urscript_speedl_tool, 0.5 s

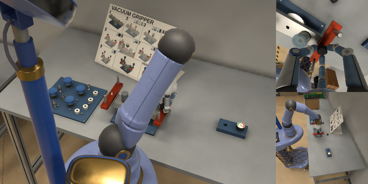R 112 1011 1006, 0 100 0, 92 0 -39, 31, tips 0 -23 146, 21 12 146, -20 12 146. Base. Camera 1145, 1 68 73, 100 -1 0

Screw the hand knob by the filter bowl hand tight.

speedl(in_tool([0.000, -0.001, -0.021, 0.00, 0.00, -0.47]), a=5)
rq_move(196)
set_thumb([0.000, 0.000, 0.000])
set_index([0.000, 0.000, 0.000])
set_middle([0.000, 0.000, 0.000])
set_base([0.000, 0.000, 0.000])
